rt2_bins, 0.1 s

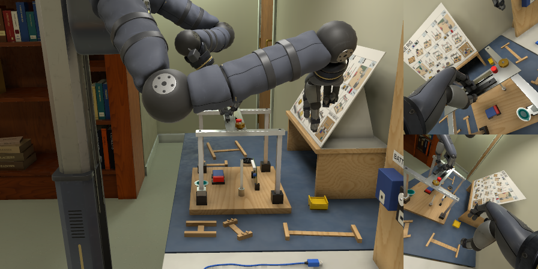R 508 -271 1123, 3 14 -99, 17 97 14, 56, tips 15 11 125, 24 82 126, 7 82 125, -10 40 66, -21 39 59. L 337 -3 1080, 2 -2 -100, -100 2 -2, 8, tips 16 -35 124, 24 -58 126, 7 -58 125, -10 -43 56, -22 -42 51. Base. Camera 251 -1112 1362, 1 95 -30, 100 -2 -2

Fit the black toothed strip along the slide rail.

0 128 128 128 128 128 128 105 128 128 128 128 128 128 128 128 128 128 128 128 128 128 128 128 128 128 128 128 128 255 128 128 128 128 128 128 128 128 128 128 128 128 128 128 128 128 128 128
